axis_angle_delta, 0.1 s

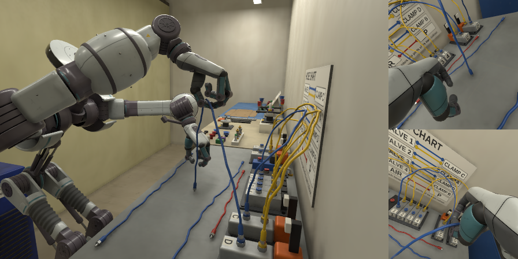R 863 -220 338, 13 -1 -99, 99 -9 13, 0, tips 23 50 134, 28 65 136, 9 56 79. L 748 -1 72, 0 0 -100, -90 43 0, 13, tips 24 -34 133, 26 -82 135, 9 -54 93. Base. Camera 1027 -892 433, -30 93 -22, 95 32 1

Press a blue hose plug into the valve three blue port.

right position: 0.0 0.0 0.1; thumb: 0.1 0.6 -0.3; index: 0.1 -0.6 -0.3; middle: 0.0 0.0 0.0
left position: 0.2 -0.7 -0.4; rotation: -0.53 0.27 0.80 3.7; gripper: 1.3; thumb: 0.0 0.0 0.0; index: 0.0 0.0 0.0; middle: 0.0 -0.1 0.0
base: 0.0 0.0 0.0
